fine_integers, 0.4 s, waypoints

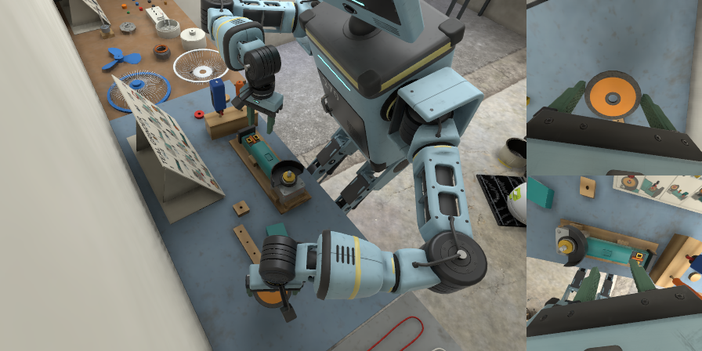R 366 -15 215, 0 0 -100, 58 -82 0, 53. L 507 403 86, 0 0 -100, 93 -36 0, 98. Base. Camera 633 588 861, -25 -54 -81, -92 39 3
36627,-1456,21457,-29911,-9536,-2,5329,50664,40314,8590,25851,17821,44,9812,0,0,0

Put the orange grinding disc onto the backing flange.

41365,-14411,25807,-29277,-11337,5,5329,44563,31877,12011,24123,20122,-7,8798,-3,6,0
